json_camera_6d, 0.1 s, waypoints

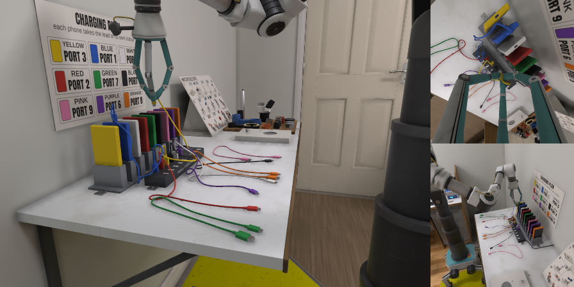R -163 -124 743, -4 88 47, -7 -47 88, 0, tips 0 -10 198, 4 3 198, -3 4 198. Base. Camera 286, -2 -97 -25
{"arm": {"position": [-0.163, -0.124, 0.743], "rotation": [-0.997, -0.004, -0.076, -0.065, -0.471, 0.880], "gripper": 0.000, "thumb": [0.000, -0.010, 0.198], "index": [0.004, 0.003, 0.198], "middle": [-0.003, 0.004, 0.198]}, "base": [0.000, 0.000, 0.000]}

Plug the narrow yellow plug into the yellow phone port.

{"arm": {"position": [-0.176, -0.130, 0.730], "rotation": [-1.000, -0.024, 0.006, 0.016, -0.458, 0.889], "gripper": 0.068, "thumb": [0.000, 0.027, 0.179], "index": [-0.041, -0.024, 0.166], "middle": [0.041, -0.023, 0.166]}, "base": [0.000, 0.000, 0.000]}
